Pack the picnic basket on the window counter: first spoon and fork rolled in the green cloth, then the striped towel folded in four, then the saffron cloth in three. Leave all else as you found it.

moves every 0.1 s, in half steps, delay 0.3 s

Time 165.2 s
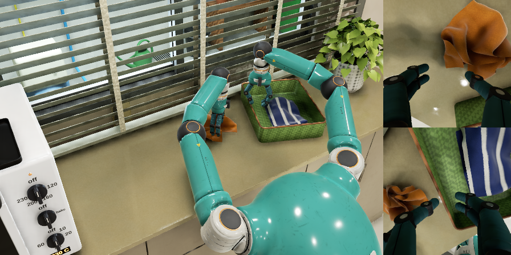C538 R567731590500600499599499483030t500476645i512523646m488523646e630693554 L527744563500600500530500595069t500544645i512457647m488457647e500697494

L498534491
L489522486
L484514482
L481510479
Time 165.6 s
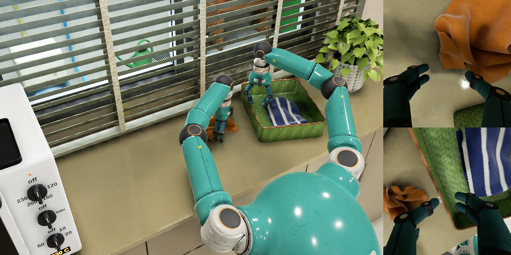C538 R567731590500600499599499483030t500476645i512523646m488523646e630693554 L530754564499600500530500595069t500544645i512457647m488457647e500703496

L479506476e461496485
Re503496498 L478504474e461492485
L478502474
L475500474
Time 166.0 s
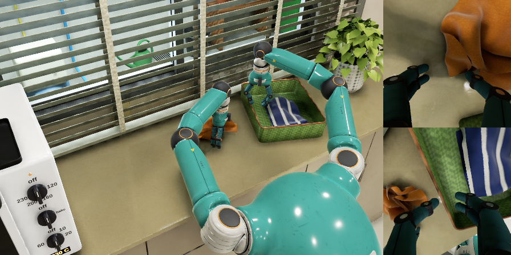C538 R567731590500600499599499483030t500476645i512523646m488523646e630693554 L527757560499600501530500595069t500544645i512457647m488457647e493704493

L472504471
L472500471
L474500470
L474498470t500496500i500504500m500504500
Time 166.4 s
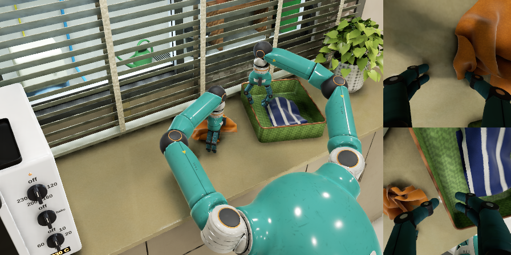C538 R567731590500600499599499483030t500476645i512523646m488523646e630692554 L522758554499600501530500595069t500544645i512457647m488457647e484703489

L476492473498498501500t500488500i500512500m500512500
L481484479498494501500t500488500i500512500m500512500
L491480492499486498500t500488500i500512500m500512500e491484492
L498480504499478498500t500499500i500501500m500501500e505482496
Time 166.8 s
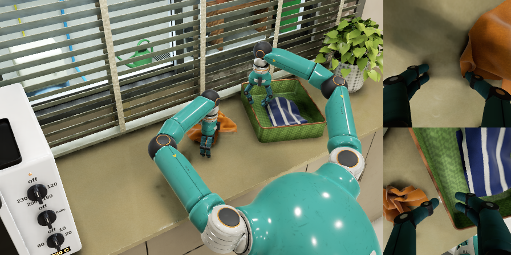C538 R567731590500600499599499483030t500476645i512523646m488523646e630692554 L516758548500600501530499595068t500543645i512458647m488457647e476703484

L504482512500472500500t500495499i500504499m500504499
L508486517500466500500t500495500i500505500m500505500
L510486520500464500500t500495499i500504499m500504499
L510490520500464500500t500498500i500502500m500502500
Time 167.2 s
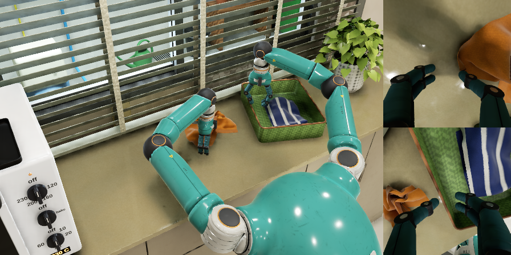C538 R567731590500600499599499483030t500476645i512523646m488523646e630692554 L513754546500600500520500598044t500531646i512470647m488470647e474700482

L510488520500464500500t500498500i500501500m500501500
L509488518500464500500t500494499i500504500m500504500
L509488518500466500500t500499500i500500501m500501500
L509490518500466500500t500496499i500504499m500504499
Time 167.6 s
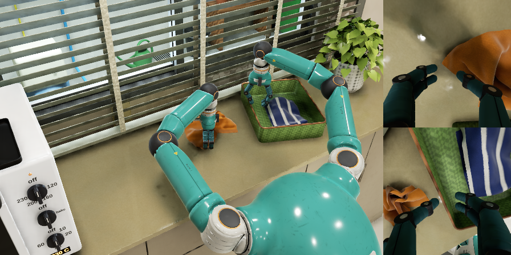C538 R567731590500600499599499483030t500476645i512523646m488523646e630692554 L515751550500600500494500600036t500527645i512473646m488473646e478699485

L509488518500464500500t500503501i500500501m500500501e526486510
L509488518500464500500
L509488518500466500500i500499501m500499501
L508492517500470500500
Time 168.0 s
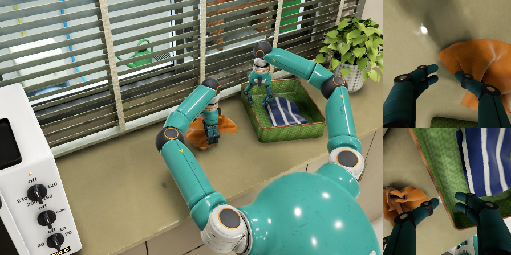C538 R567731590501600499599499483030t500476645i512523646m488523646e630692554 L517749554500600500467500594031t500524645i512475646m488475646e483698488

L505492514502476499500
L505494509502484499500
hold
hold
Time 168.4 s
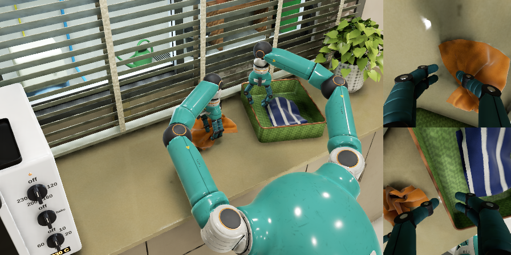C538 R567731590501600499599499483030t500476645i512523646m488523646e630692554 L519746558500600499444500583033t500526645i512475647m488475647e489696490

hold
R490502497501496502500 L496502498500496500500
R478504494501492502500 L489502496500492500500
R460508488500486500500 L482504493500486500500
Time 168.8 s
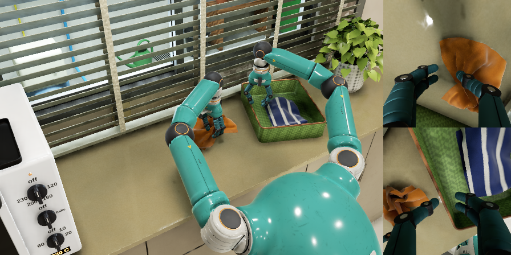C538 R567731590500600499599499483030t500476645i512523646m488523646e630692554 L520746559500600500438500578034t500526645i512475647m488475647e490696490

R445510484500480500500 L477506490500480500500
R435514482500476500500 L473506488500478500500
R435518482500476500500 L474506490500478500500
R442526484500482500500 L478506492500482500500
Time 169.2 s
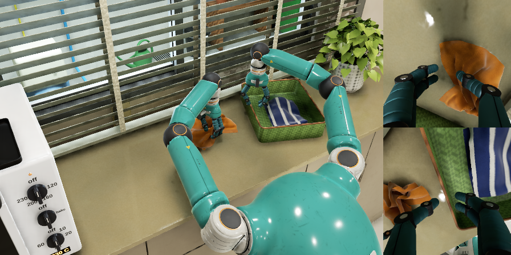C538 R563732589500600500599500490030t500476645i512523646m488523646e627693554 L518746558500600500433500574034t500526645i512475647m488475647e488696489

R449536486500488500500 L485506494498488501500
R459546489500492500500 L493504498
R465550491 L497502500500498500500
R477540493
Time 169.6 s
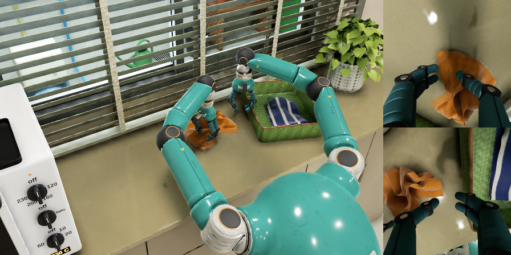C538 R549736585500600500600500506030t500476645i512523646m488523646e616694555 L512747556500600500422500563034t500526645i512475647m488475647e483697487

R484526495 L500500500
R493512498
hold
hold
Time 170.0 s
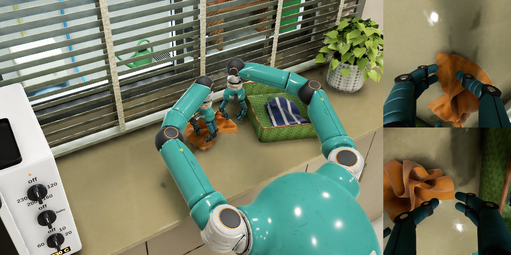C538 R541745582501600499600500510030t500476645i512523646m488523646e610699556 L511748556499600500421500561034t500526645i512475647m488475647e482697487

hold
R499508498 L500510500
R498520497 L500520500500502500500e497504500
R498532494500498500500 L498530501e496510501
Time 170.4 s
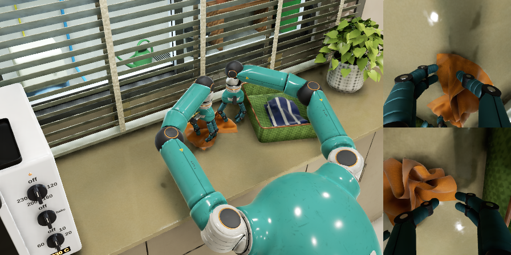C538 R540747582500600500600500510030t500476645i512523646m488523646e610700556 L511748556499600500421500561034t500526645i512475647m488475647e482697487

R497538492 L497536502500502500500e493514498
R498538494500498500500 L497538500
R499532496 L497532500
R499520498 L498522501
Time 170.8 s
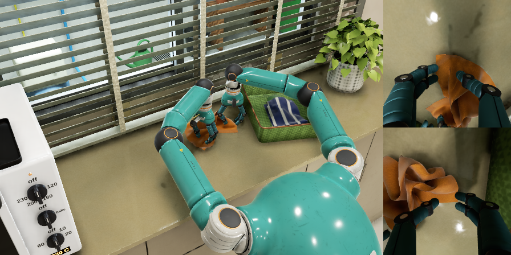C538 R540751581500600500599500510030t500476645i512523646m488523646e610701556 L511752556499600500421499562034t500526645i512475647m488475647e482698487

R500514500 L500514500
hold
Ri500500501 Li500499500
Rm500500501
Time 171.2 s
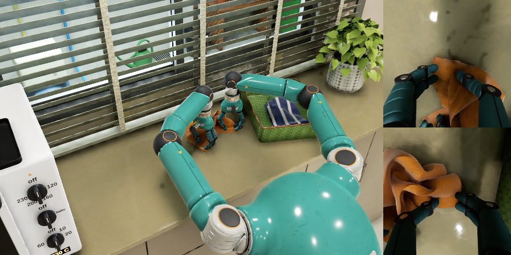C538 R539757580500600500599500511030t500476645i512523646m488523646e611704557 L511759556499600500422500562034t500526645i512475647m488475647e481701487

Lm500499500
hold
L498508501
Ri500501501 Li500498500m500498500
R501508502 Li500498501
Rt500504500i500496500m500496500 Lt500496500i500503501m500503501
Rt500505500i500495500m500495500 L500508500t500495500
Li500504500m500504500
Rt500505500i500496500m500495500 Lt500495500i500505500m500505500
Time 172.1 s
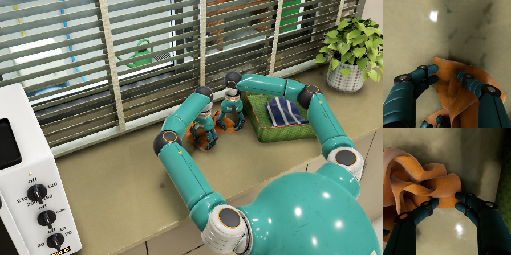C538 R540757580500600500599500511030t500476645i512522647m488523646e610704557 L511759556500600500422500562033t500526645i512475646m488475646e480702487

Rt500505500i500496500m500496500 Lt500495500i500505500m500505500
R501508502t500505500i500496500m500496500
Rt500506500i500496500m500496500 Lt500496500i500504500m500504500
Ri500496500m500496500 Lt500496500i500504500m500504500
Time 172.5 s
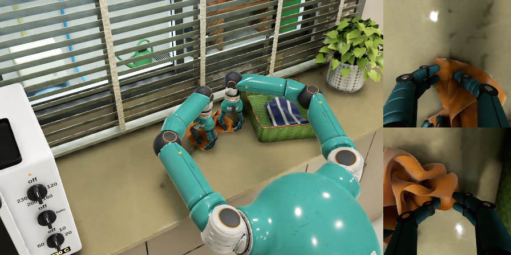C538 R539757580500600500599500511021t500479646i512518646m488518646e611704557 L511759555500600500422500562025t500521645i512479646m488479646e480702487

R504510502t500506499i500496500m500496500 Lt500496500m500504500
Rt500506499i500496500m500496500 Lt500496501i500503501m500504501
Rt500506499i500496500m500496500 L498510501t500496501i500503501m500504501
Ri500496500m500496500 Lt500496500i500503500m500504500
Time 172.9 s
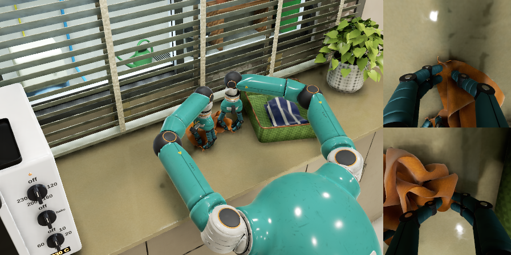C538 R539757580499600500599501511014t500483646i512513646m488513646e611704557 L511759556500600500422499562014t500516645i512484646m488484646e480702487

Rt500505500i500496500m500496500 L498510501t500495500i500504500m500505500
Rt500505500i500496500m500496500 Lt500494500i500505500m500506500
Ri500496500m500496500 L500508500t500499500
Rt500506499i500496500m500495500 L500510500i500505500m500501499
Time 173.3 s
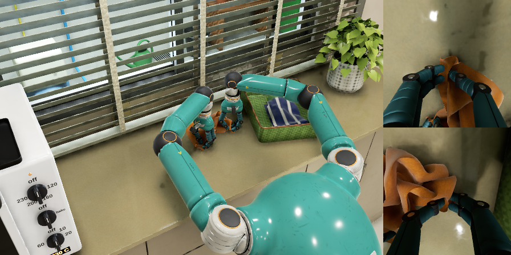C538 R539757580499600500599501511004t500487645i512509646m488509646e611704557 L511759556499600501422499562007t500512646i512488646m488488647e480702487

R502510503t500506499i500495500m500495500 Li500505500
Rt500502499i500495500m500494500 Li500505500
R502510503t500505498i500498499m500497499 Lt500501500i500505500
Rt500510496i500494497m500494497 Li500505500
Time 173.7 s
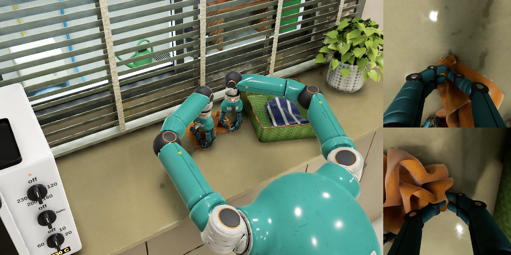C538 R539757580499600500599501511000t500489646i512506647m488507647e611704557 L511759556500600500422499562000t500509646i512492647m488492647e480702487

R501508502t500515494i500492496m500491496 Lt500498500i500501500m500501500
R501508502t500515494i500491496m500490496 Lt500494497i500503498m500504498
Rm500491496 Lt500489496i500505497m500507498
R501508502 Lt500489495i500507496m500508497
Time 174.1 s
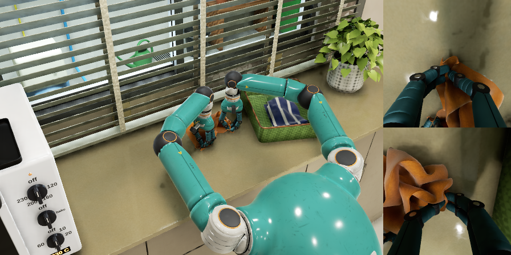C538 R539757580499600500599501511000t500488647i512505647m488505647e611704557 L511759555499600500422499562000t500510645i512497646m488490646e480702487

Li500507497
hold
hold
hold
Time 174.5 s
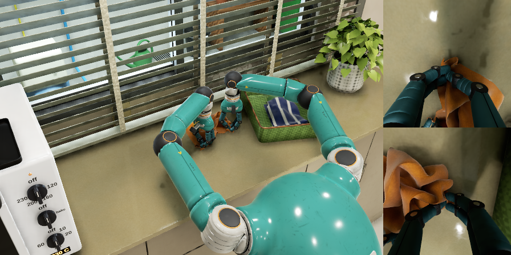C538 R539757580500600500599500511000t500490646i512504647m488503646e611704557 L511759556499600500422499562000t500504643i512498645m488494645e480702487

hold
L498504501
L498500501
L500494500
L501484502
L501476502i500505498
L500470500
L498468501
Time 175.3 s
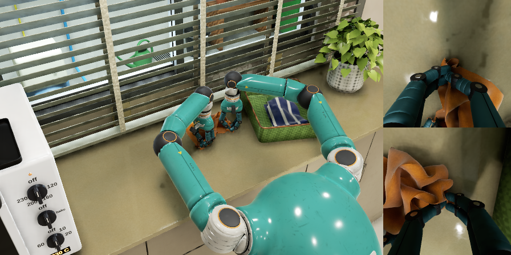C538 R539757580500600500599500511000t500490646i512504647m488504646e611704557 L511759555499600500422500562000t500503643i512499645m488496644e480702487

L498472501
L500482500
hold
hold
